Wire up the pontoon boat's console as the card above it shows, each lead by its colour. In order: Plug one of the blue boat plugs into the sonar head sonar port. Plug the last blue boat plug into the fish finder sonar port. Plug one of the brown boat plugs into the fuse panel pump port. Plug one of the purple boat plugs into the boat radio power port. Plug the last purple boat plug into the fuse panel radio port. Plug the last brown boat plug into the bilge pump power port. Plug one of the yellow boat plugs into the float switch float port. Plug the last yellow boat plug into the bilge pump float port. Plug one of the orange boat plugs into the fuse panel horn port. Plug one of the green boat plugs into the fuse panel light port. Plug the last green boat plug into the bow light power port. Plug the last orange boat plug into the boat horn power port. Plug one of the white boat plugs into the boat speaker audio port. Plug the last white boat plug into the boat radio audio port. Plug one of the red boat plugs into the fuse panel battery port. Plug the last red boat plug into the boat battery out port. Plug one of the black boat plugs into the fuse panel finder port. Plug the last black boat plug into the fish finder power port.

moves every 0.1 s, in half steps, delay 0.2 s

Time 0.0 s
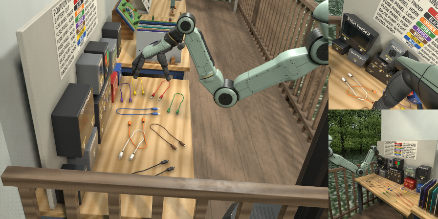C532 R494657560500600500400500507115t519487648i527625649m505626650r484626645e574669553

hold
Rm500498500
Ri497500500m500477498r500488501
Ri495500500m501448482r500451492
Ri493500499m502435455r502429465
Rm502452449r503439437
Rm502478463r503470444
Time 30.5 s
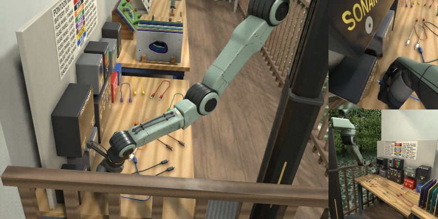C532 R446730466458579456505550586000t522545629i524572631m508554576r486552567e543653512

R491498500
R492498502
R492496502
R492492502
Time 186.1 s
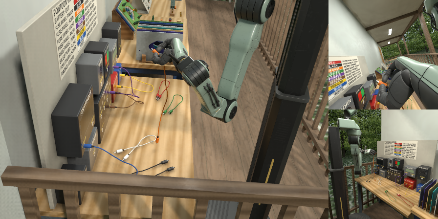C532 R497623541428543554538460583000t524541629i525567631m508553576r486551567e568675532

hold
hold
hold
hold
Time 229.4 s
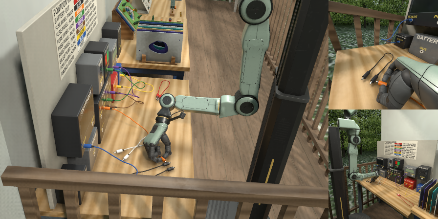C532 R510739520531588463423500436001t522540628i525568630m508552583r486549574e597678553

R501434502502502499500t501505498i501495498m500501497r500501497
R496440505505506493500i501495498m500501497r500501497
R486466515515518482500t501506497i501494497
R475492528525530472500t501507497m500501498r500501498
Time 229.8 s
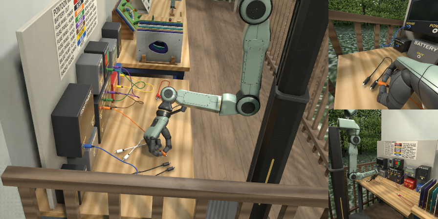C532 R510729520530588463422500437000t522540628i525567631m508552579r486550570e599678552

R464500534529540470500t501508497i501493497r500502499
R458496535532544475500t501509497i501492496m500501499
R456488536530548480500
R454482536529550486500i502491495
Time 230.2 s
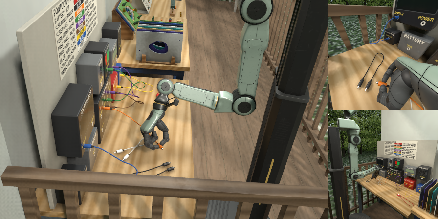C532 R507725525538587469414521453000t522541628i525567631m508553577r486551568e593678554

R454478536527552491500t502509496
R452472537525554495500
R454468536523554501500
R453464534523554503500
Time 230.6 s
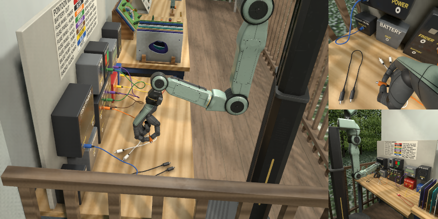C532 R495721534539588473408540500000t522541628i525567631m508554576r486552568e585678554

R454460536520554507500
R455456535519554512500
R456452532516556516500
R458450531514556517500
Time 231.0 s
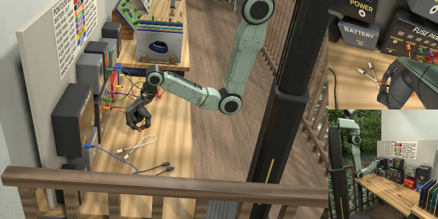C532 R484713543526593474418535544000t522541628i525567631m508554576r486552568e578678554

R462446531514554520500
R464442530511552524500
R467440528510552526500
R472438527509552527500
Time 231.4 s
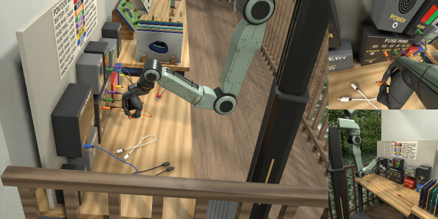C532 R474702550502598478441519579000t522541628i525567631m508554576r486552568e571677552

R476432527506550531500
R480428525505548534500
R484428525505548534500
R482434522504544532500
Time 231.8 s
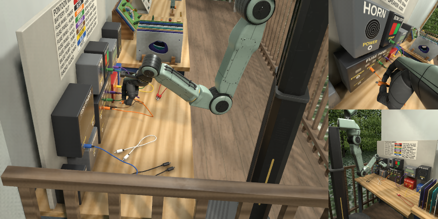C532 R466687557473596489475504597000t522541628i525567631m508554576r486552568e566676550

R461460513503526521500
R444484507500510509500
R456498504
R479500503
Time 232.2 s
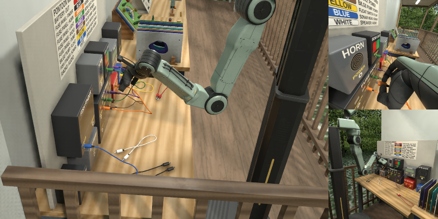C532 R459673562450587503504499600000t522541628i525567631m508554576r486552568e559675547

R494500501t503507497i501492496
Rt502505498i500495497m500500499r500500499
Rt502504499i500495498
Rm500500501r500499500
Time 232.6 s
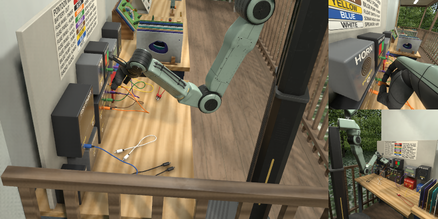C532 R453673563450587503506500600000t522541628i525567631m508554576r486552568e554673547

R500500500
hold
hold
R493500499501498497500
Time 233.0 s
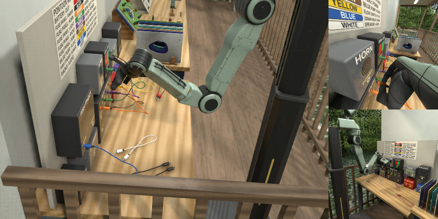C532 R453673563450586503506500600001t523541629i524567631m508554576r486551567e554673547

R483500503499496494500
R479498503499496494500
R480498502499494494500
R485498502
